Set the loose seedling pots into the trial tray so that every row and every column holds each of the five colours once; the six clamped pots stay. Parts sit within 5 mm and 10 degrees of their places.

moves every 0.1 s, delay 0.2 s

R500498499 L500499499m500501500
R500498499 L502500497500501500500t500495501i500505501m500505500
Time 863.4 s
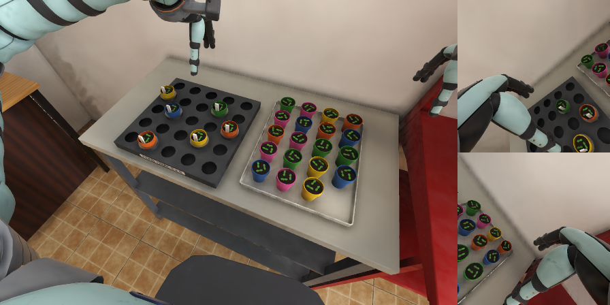C554 R587566328500600500525500597081t513490603i518589604m503589605e613500241 L482559350500600500474500403081t513510603i518411604m503411605e406536314 E515550

L507503493500503500500
L512508489500506500500i500505501m500505500
L515512485500509500500t500494500i500505500m500505500
L518515483500511500500t500497500i500503500m500501500
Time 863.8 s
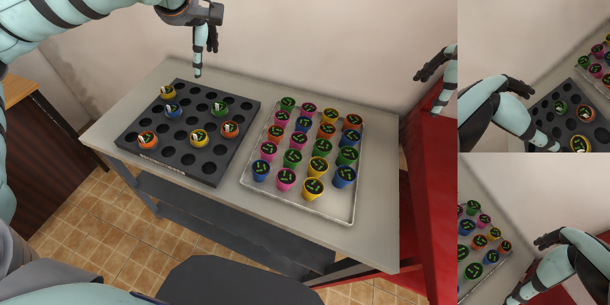C554 R587566328500600500525500597081t513490603i518589604m503589605e613500241 L486562348500600500470500405077t513506604i518416605m504415605e407538315 E515550

L522519481500513500500t500488501i500507501m500503500
L525523480500515499500t500499500i500501500
L527525478500517499500t500489501i500507501m500505500
L526526478500518500500t500504499i500498499m500501500
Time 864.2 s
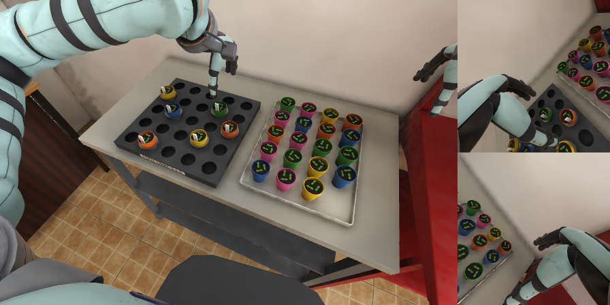C554 R587566328500600500525500597081t513490603i518589604m503589605e613500241 L495571340500600500451500413064t513498605i518422606m504419605e411545318 E515550

L523528480500518500500e514533503
L520528482500518499500t500506499m500499500
L519528484500518499500
L517528485500518500500
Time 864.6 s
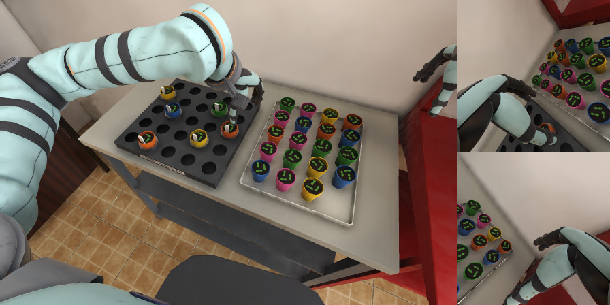C554 R587567328500600500525500597081t513490603i518589604m503589605e613501241 L506584332500600500429500429067t513500604i518421605m504420605e417558320 E515550

L514528486500518500500
L512527489500518499500
L509525491500517499500
L506523494500513499500
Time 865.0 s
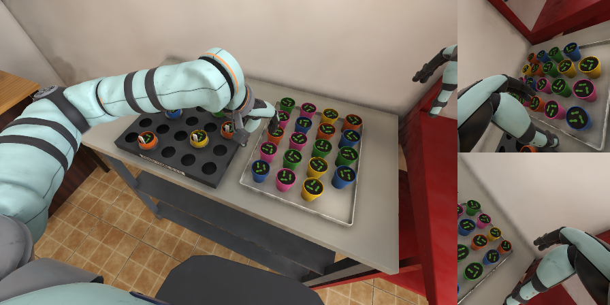C554 R587567328500600500525500597081t513490603i518589604m503589605e613500241 L513597326500600500412500452068t513501604i518420605m504420605e421570318 E515550

L504521495500508500500
L502518497500504500500e502517494
L501515497
L500512498
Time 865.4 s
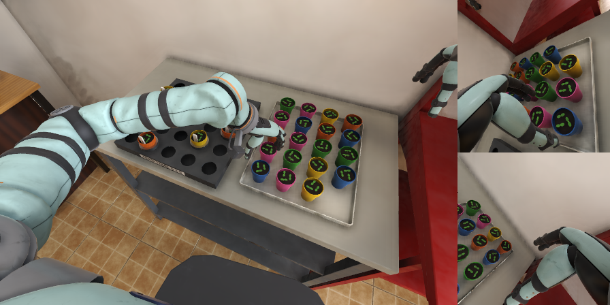C554 R587567328500600500525500597081t513490603i518589604m503589605e613500241 L516607324500600500406500465068t513501604i518420605m504420605e422579315 E515550

L500508498
L500504498
hold
hold
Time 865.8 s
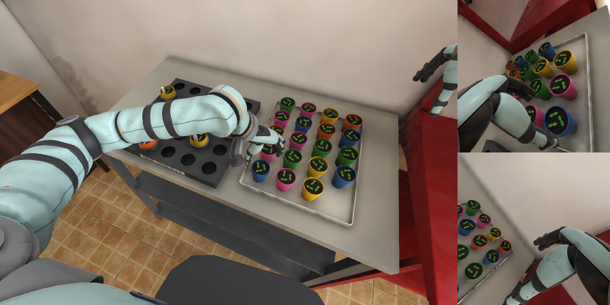C554 R587566328500600500525500597081t513490603i518589604m503589605e613500241 L516611324500600500406500465068t513501604i518420605m504420605e422582314 E515550

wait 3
L498497499
hold
hold
L500499499
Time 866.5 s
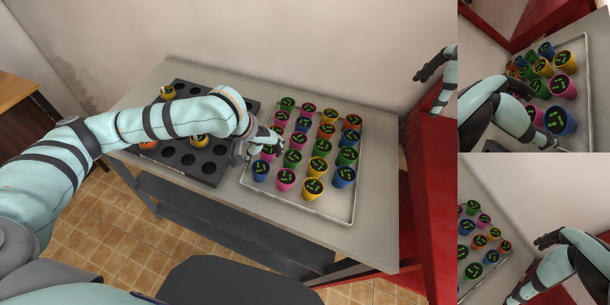C554 R587566328500600500525500597081t513490603i518589604m503589605e613500241 L516611324500600500406500465068t513501604i518420605m504420605e422581314 E515550

L500503499
L499508498
L499512499
L499514499
L500514499
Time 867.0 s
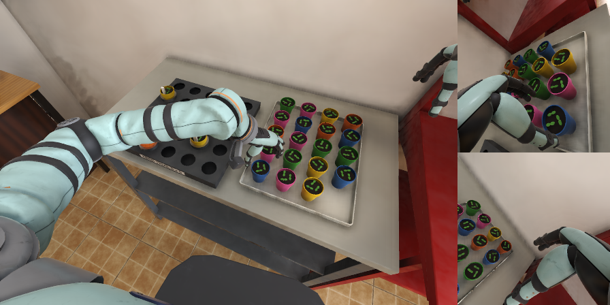C554 R587566328500600500525500597081t513490603i518589604m503589605e613500241 L516614324500600500406500465068t513501604i518420605m504420605e421584313 E515550

L500513499
L500511499
L500510499
L500507499
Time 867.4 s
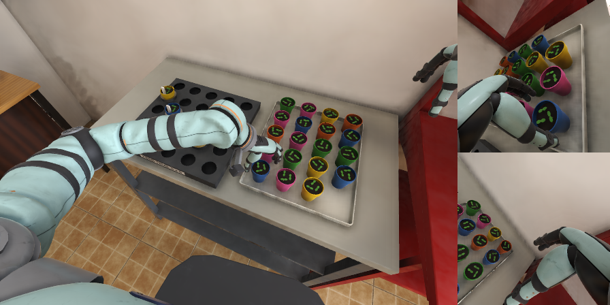C554 R587566328500600500525500597081t513490603i518589604m503589605e613500241 L516621324500600500406500465068t513501604i518420605m504420605e421587311 E515550

L499504499
L499501499
hold
hold
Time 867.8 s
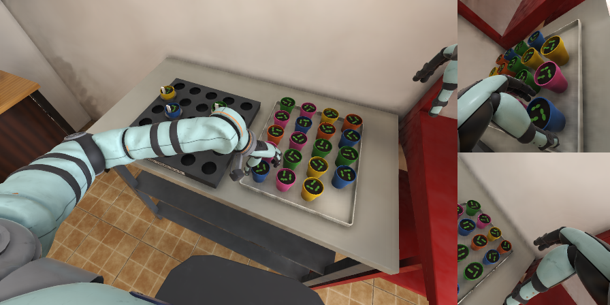C554 R587566328500600500525500597081t513490603i518589604m503589605e613500241 L516624324500600500406500465068t513501604i518420605m504420605e421589310 E515550

Lt500494500i500506500m500505500
hold
Lt500494500i500506500m500505500
Lt500494500i500506500m500505500
Lt500494500i500506500m500505500
Lt500495500i500506500m500505500
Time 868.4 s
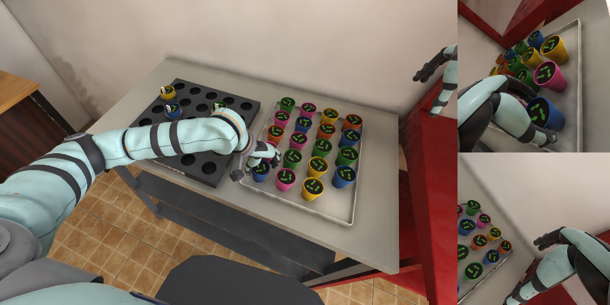C554 R587566328500600500525500597081t513490603i518589604m503589605e613500241 L516624324500600500406500465057t513495604i518427605m504425605e421589310 E515550

Lt500495500i500505500m500505500
Lt499500500i500501500m500505500
Lm500505500
Lt500499500m499500500
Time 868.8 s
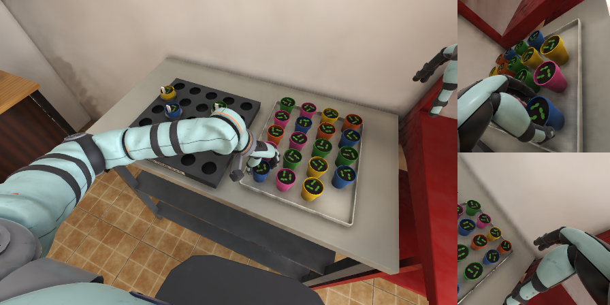C554 R587566328500600500525500597081t513490603i518589604m503589605e613500241 L516624324500600500406500465047t513491604i518432605m504432605e421589310 E515550

Lt501492500i500504500m500501500
Lt501487499i500507499m500502499
Lt501485498i500509499m500504499
L499496499
L500490499t501486498i499510499m500506499
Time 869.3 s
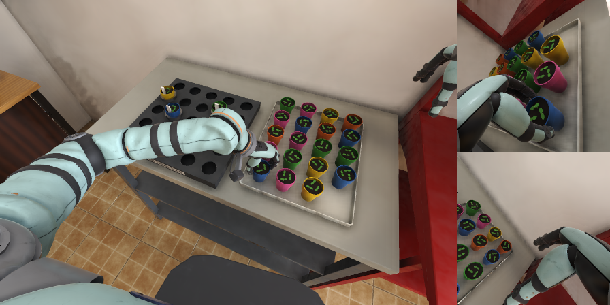C554 R587566328500600500525500597081t513490603i518589604m503589605e613500241 L516624324500600500406500465044t513490604i518433605m503432605e421589310 E515550

L500482499
L499476499
L497470499
L495464500
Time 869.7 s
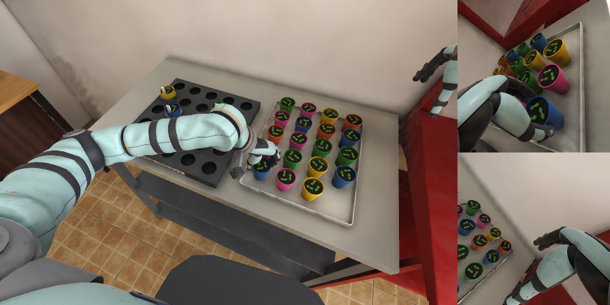C554 R587566328500600500525500597081t513490603i518589604m503589605e613500241 L516619324500600500406500465044t513489604i518433605m503433605e422585312 E515550

L488462502
L476465505e480478503
L464473507
L454485509
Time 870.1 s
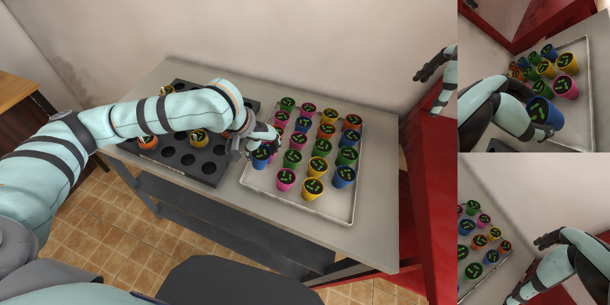C554 R587566328500600500525500597081t513490603i518589604m503589605e613500241 L512604325500600500406501465044t513489604i518433605m503433605e416575315 E515550

L450494510
L452498510
L456499510
R500499499 L460500508e470493477
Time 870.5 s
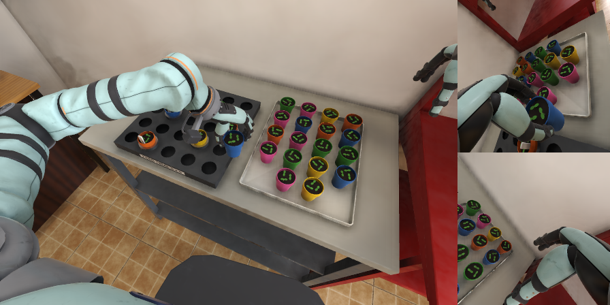C554 R587566328500600500525500597081t513490603i518589604m503589605e613500241 L493598329501600500406501465044t513489604i518433605m503433605e398568307 E515550

L464503507t499486498m501505499
L467508507
L472512506
L477515504
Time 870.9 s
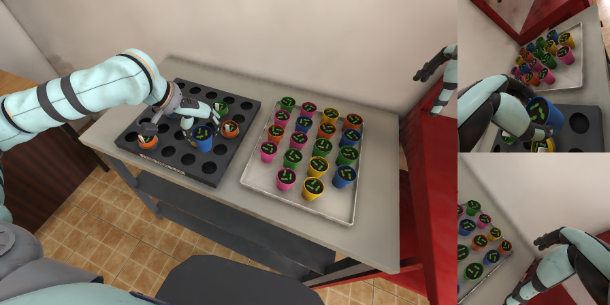C554 R587566328500600500525500597081t513490603i518589604m503589605e613500241 L475599333501600500406501465044t513489604i518433605m503433605e385565296 E515550

L483517503
L489518502
L494516501
L497513500
